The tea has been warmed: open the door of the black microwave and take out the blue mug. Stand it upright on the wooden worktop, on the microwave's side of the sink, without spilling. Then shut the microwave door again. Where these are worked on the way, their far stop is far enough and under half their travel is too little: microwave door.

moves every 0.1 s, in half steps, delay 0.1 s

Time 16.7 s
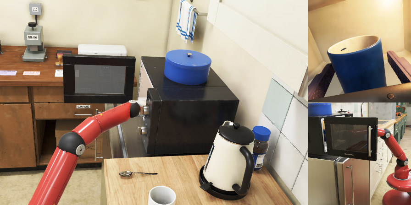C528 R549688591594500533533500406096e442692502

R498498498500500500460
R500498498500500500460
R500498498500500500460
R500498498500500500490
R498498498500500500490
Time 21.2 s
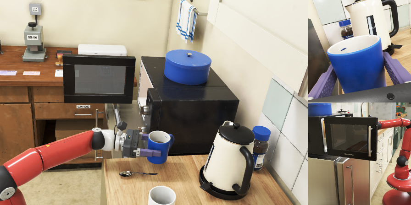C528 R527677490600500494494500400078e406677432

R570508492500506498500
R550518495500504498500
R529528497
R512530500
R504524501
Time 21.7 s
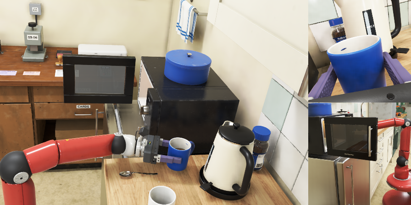C528 R544681488599500489489500401078e413675446

R500514500500502500500
R498510498500502500519
hold
hold
hold
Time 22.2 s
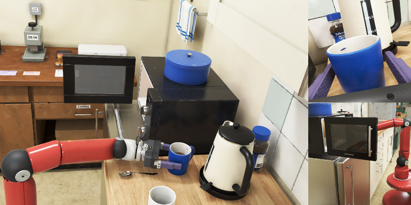C528 R544686488599500488488500401096e413675447

hold
hold
hold
R500500500
R500500502
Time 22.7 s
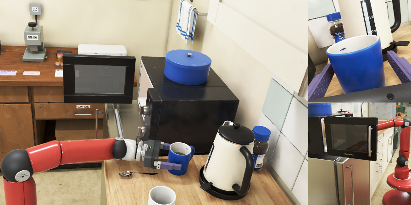C528 R544686488599500489489500401097e414675447

hold
R498500500
hold
hold
R487498502
R471496503
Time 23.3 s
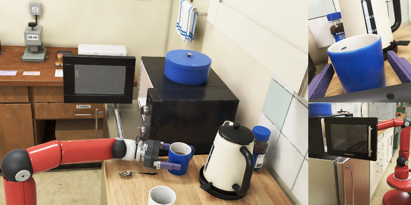C528 R544686488599500488488500401097e414675447

R448494505
R432492508
R418484518500498500500
R410478527500496500500
R399474541500494500500e484512451
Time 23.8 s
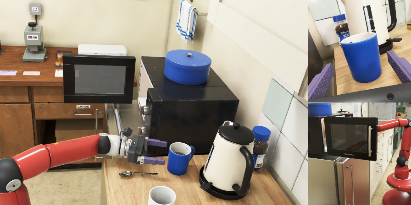C528 R527684492599500490490500401097e408676438

R391472552500494500503
R388472561500492500500
R387476567500492500488
R388484572500490502500
R389494574500490502485
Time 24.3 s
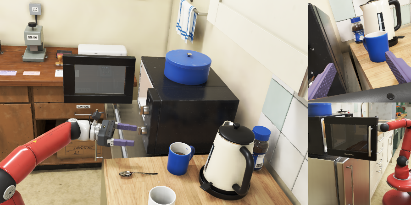C528 R497677507600499497497500400087e405678429

R393504577500490500500
R396512583500488500488
R400516586500488500500e516488546
R402518586502488500487
R400516586500488500500
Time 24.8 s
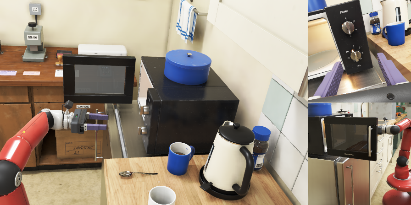C528 R469679528600500507507500400056e406677435

R398512586500488500486
R398508586500488500500
R400504586500488500490
R401500588500486500500
R403498587500486500500
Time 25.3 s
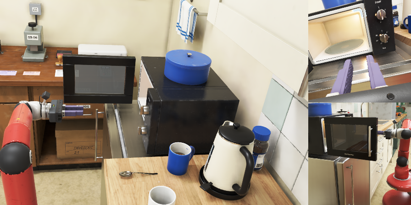C528 R441682551598500518518500402026e408674455

R403498587500488500500
R401500588500488500500
R405500591500488500500
R408500593502490500500
R416504599502490498500
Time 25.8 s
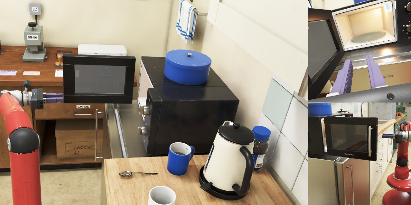C528 R415682576596501529529500404026e406678481

R425508605500488498500
R442510608500488498500
R460512611500490498500
R483514607500490498500
R503514598500490498500
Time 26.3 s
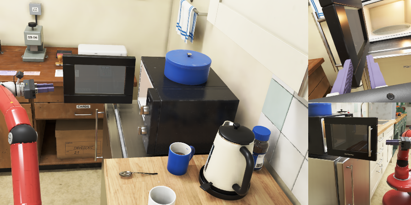C528 R398685605593501537537500407026e394693509

R520510583502492498500
R526508572502492498500
R535506557
R541502544500496498500
R543498532
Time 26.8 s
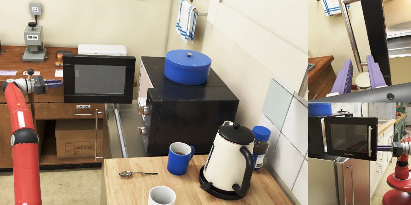C528 R405689626591500542542500409026e390709525

R543496522
R538498515
R529498509500498500474
R516498503
R507498497502500500500
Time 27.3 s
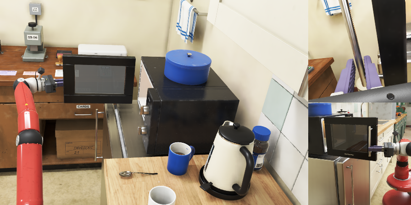C528 R413689630590500543543499410012e394710527

hold
hold
R502498498
hold
hold
hold
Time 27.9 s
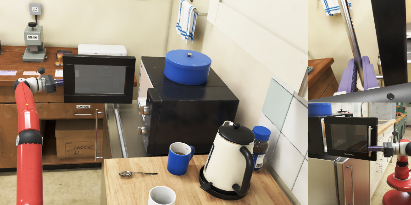C528 R413689631590500543543500410011e393711527

R505498485
R506498468
R512498443
R518498420e542430434
R528500401e545424419
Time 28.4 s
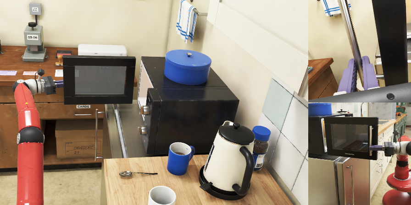C528 R414689623590499544544500410011e401697516

R535500392500506502500e538430411
R546500390e530438408
R551500393e525448403
R559498397
R564498402
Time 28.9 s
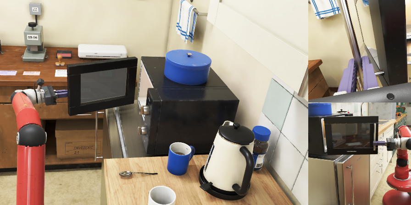C528 R422689598590500544544500410011e408683494

R574498403500506500500
R579496408
R584496417500506500500
R586496426
R591496433
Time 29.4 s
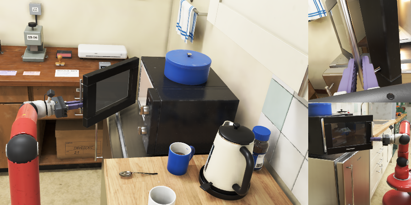C528 R441689574590500543543500410012e410675466

R596496438
R601496445
R604496451
R604498462500504500500
R605498468
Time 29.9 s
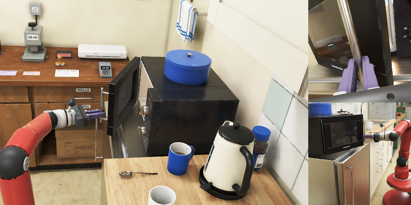C528 R467689559591500542542500409012e407675449

R602498475
R597498483
R577498489
R556498492
R538498494
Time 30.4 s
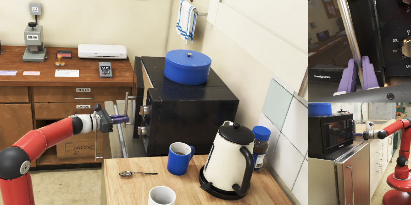C528 R492689555591500541541500409012e408675450

R527496495
R521498496
R517498495500502498528
hold
R503498496
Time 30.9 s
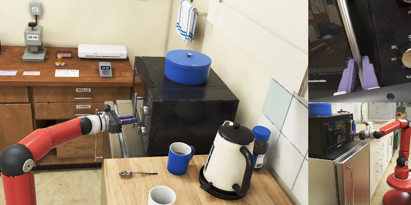C528 R500689554591500541541500409016e410674452

hold
hold
hold
hold
R487498494500500500507
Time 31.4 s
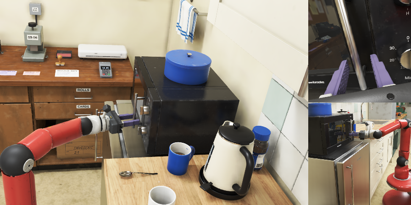C528 R501689554592500540540499408039e410674453

R472496487500500500529
R448494475
R429494467502500500540
R414490460
R406490457500500502527
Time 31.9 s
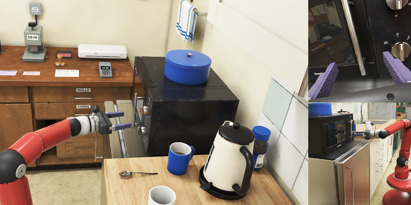C528 R488688549592499540540500408090e406675446

R410490458
R419492461
R442496473
R464498484
R485500493
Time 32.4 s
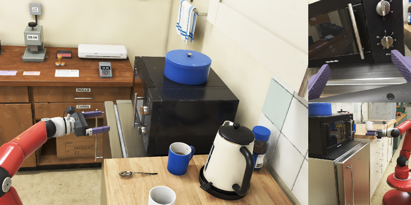C528 R467686540592500540540500408109e400678431

hold
hold
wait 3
R504500499
hold
hold
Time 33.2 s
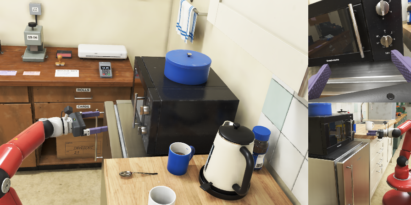C528 R466686539592500540540500408109e400679430

hold
hold
hold
hold
hold
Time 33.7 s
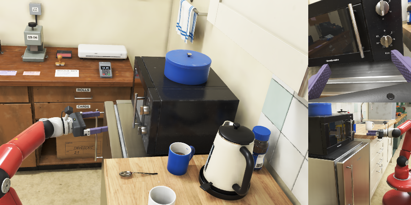C528 R466686539592500540540500408109e400679430

hold
hold
hold
hold
hold
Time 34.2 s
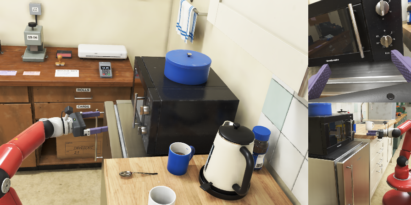C528 R466686539592500540540500408109e400679430

done
